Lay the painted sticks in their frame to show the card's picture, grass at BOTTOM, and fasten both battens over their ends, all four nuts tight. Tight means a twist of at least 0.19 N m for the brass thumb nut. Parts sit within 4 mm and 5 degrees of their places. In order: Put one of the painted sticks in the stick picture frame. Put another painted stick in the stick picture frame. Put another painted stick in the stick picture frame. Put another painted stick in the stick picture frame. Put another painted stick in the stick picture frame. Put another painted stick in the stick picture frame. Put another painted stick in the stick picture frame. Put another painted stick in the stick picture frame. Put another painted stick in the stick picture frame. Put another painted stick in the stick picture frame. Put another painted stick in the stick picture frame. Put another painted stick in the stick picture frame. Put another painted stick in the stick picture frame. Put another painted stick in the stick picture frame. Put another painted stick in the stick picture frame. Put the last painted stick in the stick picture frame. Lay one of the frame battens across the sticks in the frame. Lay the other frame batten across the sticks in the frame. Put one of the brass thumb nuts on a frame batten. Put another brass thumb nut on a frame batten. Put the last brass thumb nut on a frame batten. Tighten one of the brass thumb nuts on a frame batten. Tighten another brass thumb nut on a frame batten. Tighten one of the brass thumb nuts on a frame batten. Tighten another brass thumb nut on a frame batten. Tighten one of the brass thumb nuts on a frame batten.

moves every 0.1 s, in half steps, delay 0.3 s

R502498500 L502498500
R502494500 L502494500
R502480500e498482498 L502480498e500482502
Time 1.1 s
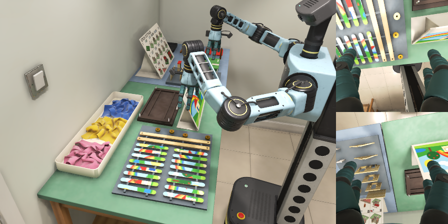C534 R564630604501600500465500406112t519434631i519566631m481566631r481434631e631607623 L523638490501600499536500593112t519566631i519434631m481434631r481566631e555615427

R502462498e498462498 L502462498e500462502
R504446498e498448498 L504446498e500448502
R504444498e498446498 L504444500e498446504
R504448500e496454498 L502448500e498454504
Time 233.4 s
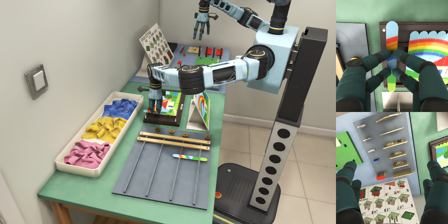C534 R550617646501600500453500412112t519434631i519566631m481566631r481434631e620594656 L485678527501600500516500599001t519509629i519491629m481491630r481508629e522603463

L519514528514496518500
L526520526519498522500
L525522515520498518500
L521520506513500512500
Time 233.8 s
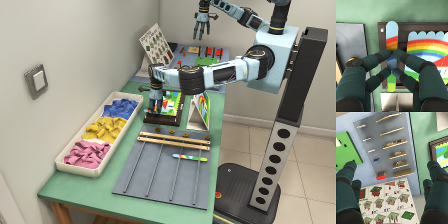C534 R550617646501600500453500412112t519434631i519566631m481566631r481434631e620594656 L486679529498600502515498599001t519508629i519491629m481491630r481508629e523603462

L516516500507500506500
L513510499
L511506497
L513502497502500499500
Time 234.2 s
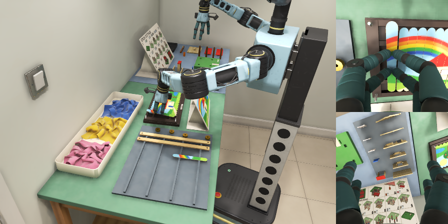C534 R551617646501600500453500412112t519434631i519566631m481566631r481434631e620594656 L490683532487599512515490598001t519508629i519491629m481491630r481508629e525605458

L511502497505500497500
L507504496508500492500
L505506495509500488500
L503504497509502490500t500491496i500516492m500516492r500484492
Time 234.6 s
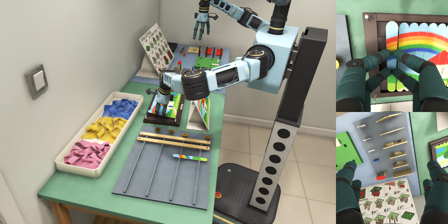C534 R550617646501600500453500412112t519434631i519566631m481566631r481434631e619594656 L492684532487598513515489598001t519508629i519491629m481491630r481508629e525605457

Lt500499500i500504498m500504498r500496498
L504500499t500506502i500495501m500495501r500506501
L504500499500500500500t500507503i500493502m500493502r500507502
Lt500507502m500492502r500508502
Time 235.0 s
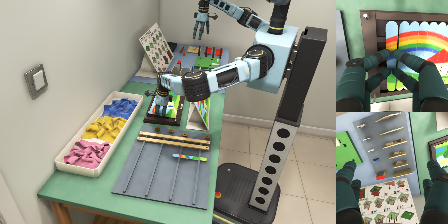C534 R550617646501600500453500412112t519434631i519566631m481566631r481434631e620594657 L492685531493598518515483597001t519508629i519491629m481491630r481508630e526606455

L501498498501500498500t500503501i500496501m500496501r500504501
L498502499507502489500
L494506498514504481500
L496508501515504481500
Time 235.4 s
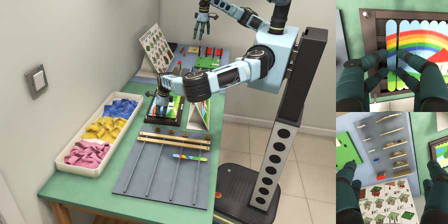C534 R551617646501600500453500412112t519434631i519566631m481566631r481434631e620594656 L492685531493598519515483597014t519515631i519485631m481485631r481515631e526606455

L497506503512502487500
L501502504
L504500507
L504498507
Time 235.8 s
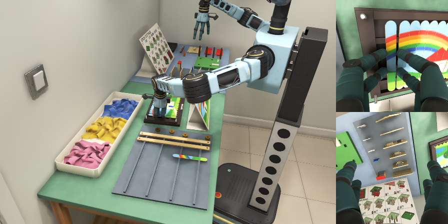C534 R550617646501600500453500412112t519434631i519566631m481566631r481434631e619594656 L492687532503597526515474596014t519515631i519485631m481485631r481515631e527607455

L502498507
hold
hold
L502492499
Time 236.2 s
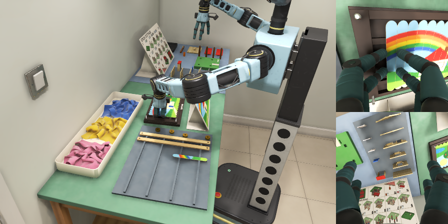C534 R551617646501600500453500412112t519434631i519566631m481566631r481434631e620594656 L492687533505596527514472595014t519515631i519485631m481485631r481515631e526607455

L503486497
L504478493
L508472486
L515468469498500499500
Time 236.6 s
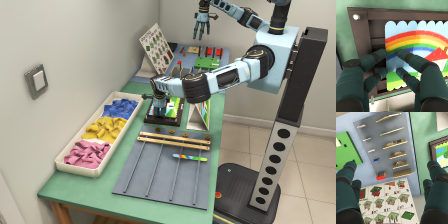C534 R550617646501600500453500412112t519434631i519566631m481566631r481434631e619594656 L492686533505596527514472595015t519515631i519485631m481485631r481515631e526607456

L523468446496500501500t500502500i500498500m500498500r500502500
L531474417491500502500
L540480393489502501500r500502500
L546486376487502501500
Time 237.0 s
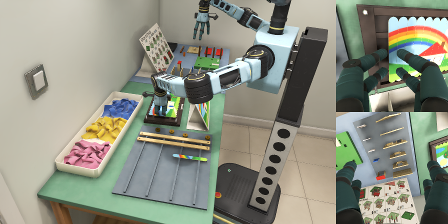C534 R550617646501600500453500412112t519434631i519566631m481566631r481434631e620594656 L493682531504596527514473595015t519515631i519485631m481485631r481515631e528605452

L547490366487500501500
L548492364485500500500
L546492363485500500500
L549496366485502500500
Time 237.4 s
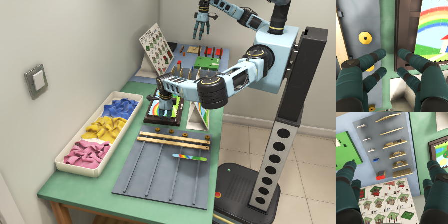C534 R551617646501600500453500412112t519434631i519566631m481566631r481434631e620594656 L500678510503598521515479597018t519517631i519483631m481483631r481517631e538602439

L555500368485502500500e602484451
L558504371485500500500e604486460
L557504377485500500500e602484470
L552504394485500500500e584480481
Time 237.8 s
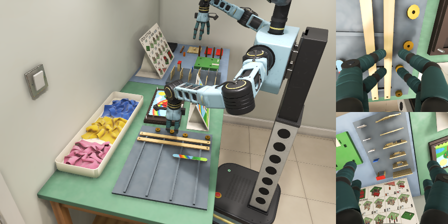C534 R550617646501600500453500412112t519434631i519566631m481566631r481434631e619594656 L508677485501599513515487598018t519517631i519483631m481483631r481517631e556598426

L544506415485500500500e565482489
L536506437488500499500e550488493
L526504457492500500500
L515502475
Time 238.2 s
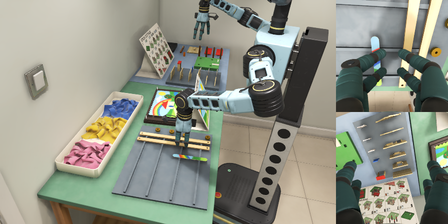C534 R551617646501600500453500412112t519434631i519566631m481566631r481434631e619593656 L518678464500600505516495599018t519517631i519483631m481483631r481517631e575595420

hold
hold
hold
hold
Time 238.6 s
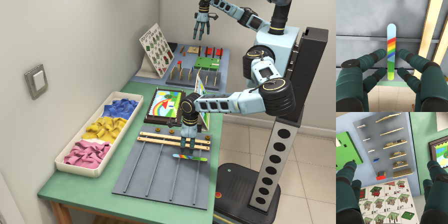C534 R550617646501600500453500412112t519434631i519566631m481566631r481434631e619594656 L522679457500600500516500599018t519517631i519483631m481483631r481517631e582593419

L506516500500502500500
L508536500
L508548500500502500500
L504548499
L504536499
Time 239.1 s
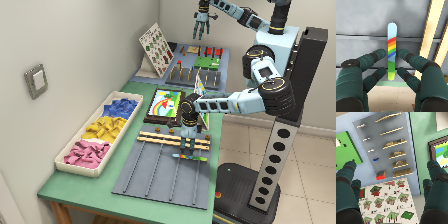C534 R551617646501600500453500412112t519434631i519566631m481566631r481434631e619594656 L522680457501600500516500599018t519517631i519483631m481483631r481517631e582593419

L502524501
hold
hold
L502500499
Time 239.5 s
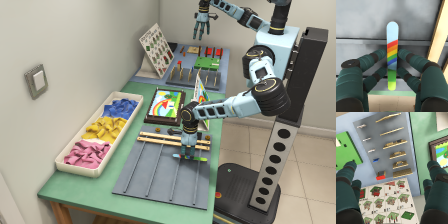C534 R550617646501600500453500412112t519434631i519566631m481566631r481434631e619594656 L523688456501600500517500599018t519517631i519483631m481483631r481517631e578593420

Lt500494500i500505500m500505500r500495500
hold
Lt500494500m500505500r500495500
Lt500495498i500506498m500506498r500494498
Lt500494497i500509496m500509496r500492496
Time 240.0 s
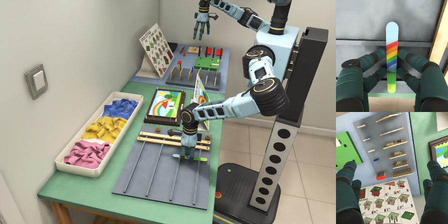C534 R550617646501600500453500412112t519434631i519566631m481566631r481434631e619594656 L523689457501600500517500599015t519515632i519484631m481484631r481516631e577594420

hold
L502500501r500494497
L502496501t500496498i500506498m500506498r500495498
L502488501t500496499i500505498m500505498r500495499
L500476500t500496499i500506498m500506498r500493498
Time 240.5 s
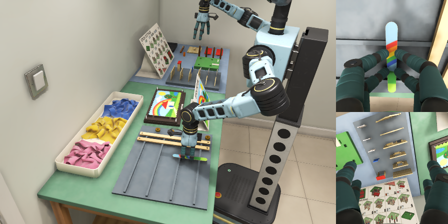C534 R551617646501600500453500412112t519434631i519566631m481566631r481434631e619594656 L523689457501600500517500599005t519510630i519489629m481489630r481510629e577594420

L501468502t500495498i500508497m500508497r500492497e515500498
L501476502i500509496m500509496r500491496e511504499
Lt500494497i500510495m500510495r500490495
Lt500493497i500511495m500512495r500489495
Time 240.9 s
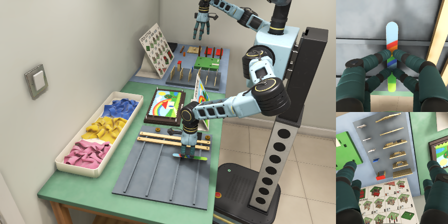C534 R550617646501600500453500412112t519434631i519566631m481566631r481434631e619594656 L523687457501600500517500599002t519509630i519491629m481491629r481509629e578593420

Lt500492496i500513494m500513494r500488494
L502498501t500491496i500514493m500514493r500486493
L502496501i500515493m500515493r500485493
L500490506t500490495i500516492m500516492r500484492
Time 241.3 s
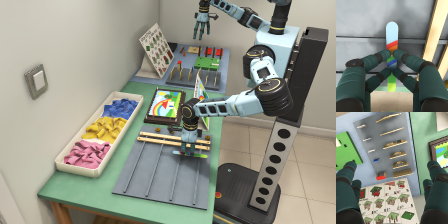C534 R551617646501600500453500412112t519434631i519566631m481566631r481434631e619593656 L523684457501600500517500599001t519509629i519491629m481491629r481509629e580594419

L494482513t500489495i500517491m500517491r500483491
L486478527t500488494i500518490m500519490r500482490
L478480542i500519489m500520489r500481489
L472484559
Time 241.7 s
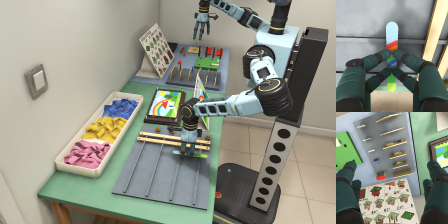C534 R550617646501600500453500412112t519434631i519566631m481566631r481434631e619593656 L523684457501600500517500599001t519508629i519491629m481491629r481509629e580593420

L465488575
L459490590
L452488599
L447488604
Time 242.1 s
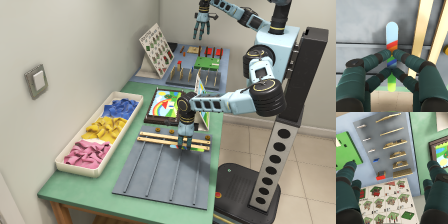C534 R551617646501600500453500412112t519434631i519566631m481566631r481434631e619593656 L519680464501600500517500599001t519508629i519491629m481491629r481509629e574595420

L445488603
L447492604
L449494604
L448494606499498502500
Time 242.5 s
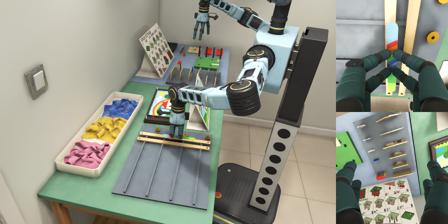C534 R550617646501600500453500412112t519434631i519566631m481566631r481434631e619593656 L510679481501600499517500599001t519508629i519491629m481491629r481509629e557598426

L448494606e417510583
L449494602
L454496593
L459498580
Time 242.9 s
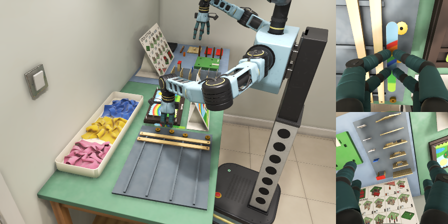C534 R550617646501600500453500412112t519434631i519566631m481566631r481434631e619593656 L500678500501600499516501599001t519508629i519491629m481491629r481509629e539602438

L465502567
L471502552
L479502540501498502500
L487502524
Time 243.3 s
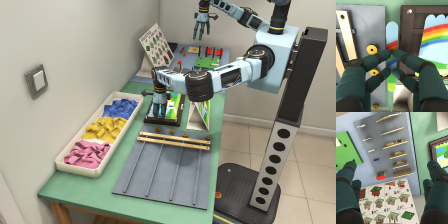C534 R550617646501600500453500412112t519434631i519566631m481566631r481434631e620593656 L490677517502600499516501599001t519508629i519491629m481491629r481509629e527603453

hold
hold
hold
L512508508501500511500
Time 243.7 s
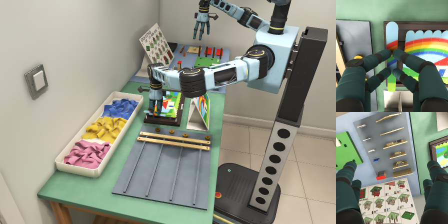C534 R550617646501600500453500412112t519434631i519566631m481566631r481434631e620593657 L486678526501600499515501599001t519508629i519491629m481491629r481509629e523604461

L522516518503500519500
L526524518504500522500
L525524509505500520500
L518522503505500514500
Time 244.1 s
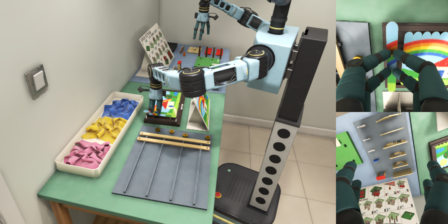C534 R551617646501600500453500412112t519434631i519566631m481566631r481434631e620593657 L486678526500600499515501599001t519508629i519491629m481491629r481509629e523605461

L515516500
L511510497
L511506497499500502500
L511502499500500500500
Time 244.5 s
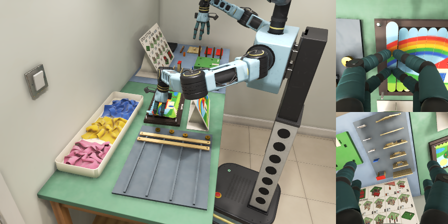C534 R551617646501600500453500412112t519434631i519566631m481566631r481434631e620593657 L490683529486599502515500599001t519508629i519491629m481491629r481509629e524606459

L511502499
L506504500499500496500
L504506499498500493500
Lt500492496i500514493m500514493r500486493
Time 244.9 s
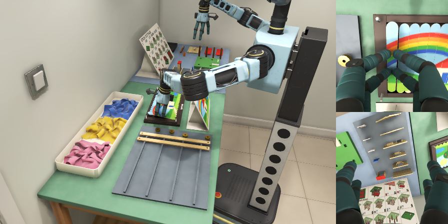C534 R550617646501600500453500412112t519434631i519566631m481566631r481434631e620593656 L491684529485599502515500599001t519509629i519491629m481491629r481509629e525606458

Lt500500499i500503499m500503499r500497499
L504494499t500505502i500495502m500495502r500505502
L504488499501500498500t500507502i500493502m500493502r500507502
L496482499500500494500m500492502r500508502
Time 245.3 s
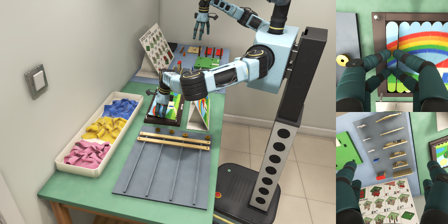C534 R550617646501600500453500412112t519434631i519566631m481566631r481434631e620593657 L492685529488599501515500599001t519509629i519491629m481491629r481509629e524607459

L488480499497500487500i500496501m500496501r500504501
L484478500496500482500t500501500
L484478500496500482500
L490484499499500487500
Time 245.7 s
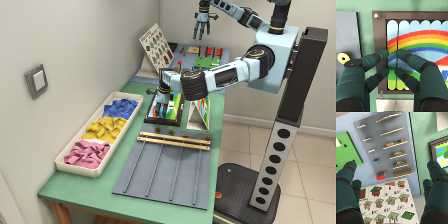C534 R551617646501600500453500412112t519434631i519566631m481566631r481434631e620593657 L492684529489599501515500599010t519513631i519487630m481487631r481512631e524606459

hold
hold
hold
L502498501
